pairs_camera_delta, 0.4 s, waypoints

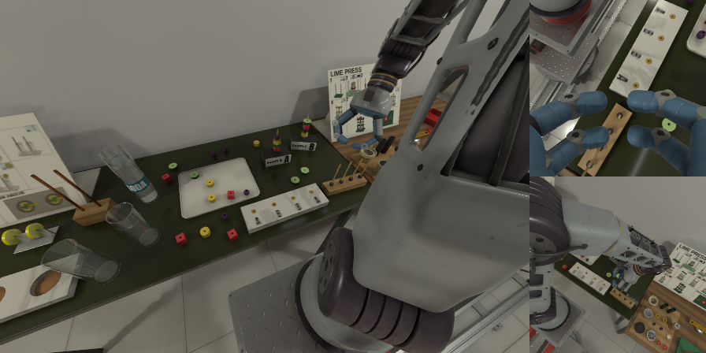R 232 -83 491, -32 87 37, -78 -46 42, 16, tips 18 -16 131, 18 16 131, -18 16 131, -18 -16 131. Base. Head -21 48. Camera 519, 0 -66 -75

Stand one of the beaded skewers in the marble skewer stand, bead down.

position x=-4 y=+21 z=+19 rotation rx=+0.5 ry=-0.5 rz=-0.3 grip=-1 thumb thumb_x=+0 thumb_y=+0 thumb_z=+0 index index_x=+0 index_y=-1 index_z=+0 middle middle_x=+0 middle_y=-1 middle_z=+0 ring ring_x=+0 ring_y=+1 ring_z=+0 | base forward=+0 left=+0 turn_left=+0.0
